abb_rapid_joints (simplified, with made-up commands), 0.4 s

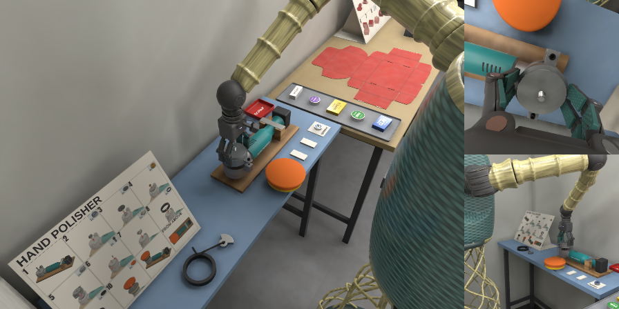R joints 107 32 46 109 93 53 -109, 673 -123 117, 0 0 -100, 0 100 0, 85. Torso joints 804. Base. Camera 162 527 929, 44 -55 -71, -80 -59 -4
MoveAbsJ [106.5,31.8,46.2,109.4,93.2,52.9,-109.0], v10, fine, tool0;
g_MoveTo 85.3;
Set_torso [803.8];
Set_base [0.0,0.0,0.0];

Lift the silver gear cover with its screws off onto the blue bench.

MoveAbsJ [108.6,32.6,46.8,110.6,94.9,54.4,-109.7], v80, fine, tool0;
g_MoveTo 75.7;
